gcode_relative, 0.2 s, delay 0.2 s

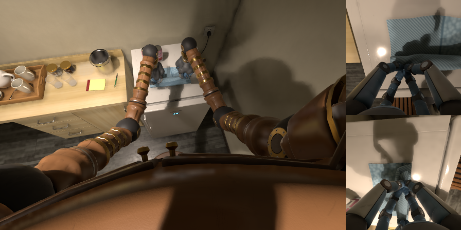R 704 -203 927, 7 -1 -100, -68 73 -6, 0, tips 0 -8 178, 8 1 181, -2 9 181, -15 1 176. L 702 2 917, 7 0 -100, 68 -73 5, 6, tips 0 16 176, 13 2 177, -1 -10 178, -8 2 180. Camera 92 -11 1793, 36 -6 -93, -18 -98 0

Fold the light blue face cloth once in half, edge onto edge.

T1 G91 G1 X13.7 Y-1.1 Z-13.1
T2 G91 G1 X10.5 Y0.5 Z-8.9 A0.0 B0.0 C0.0 S0.0
